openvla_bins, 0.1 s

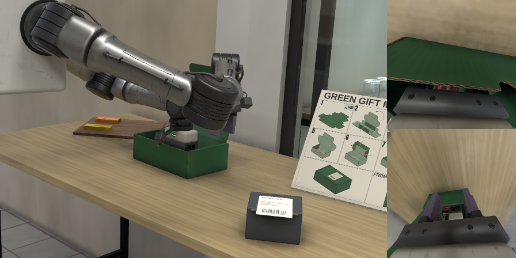R 77 2 1576, -4 97 24, -72 13 -68, 46. L -41 99 1734, -5 97 23, -69 -20 70, 56. Base. Camera 532, 4 -97 -24

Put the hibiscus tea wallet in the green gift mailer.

128 128 128 128 128 128 124 128 129 128 128 128 128 188 128 128 128
